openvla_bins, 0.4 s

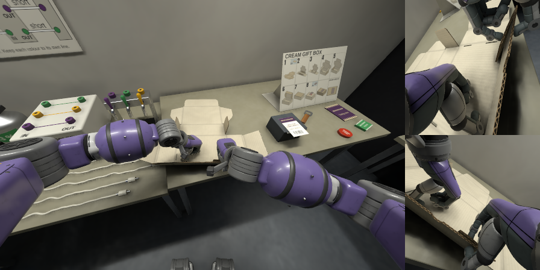R 73 90 539, -1 55 84, -10 -83 55, 9, tips 16 14 108, 20 40 113, 5 34 78, -9 31 73. L -45 96 606, -10 72 69, -70 44 -57, 3, tips 16 -15 107, 19 -32 79, 5 -34 78, -9 -31 73. Base. Head 0 50. Camera 521, 0 -65 -76

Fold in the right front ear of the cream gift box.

127 122 107 127 127 127 83 127 121 138 128 152 127 129 132 128 128 131 126 128 127 127 128 128 128 7 128 128 128 128 128 128 128 128 128 128 128 128 128 128 128 128 128
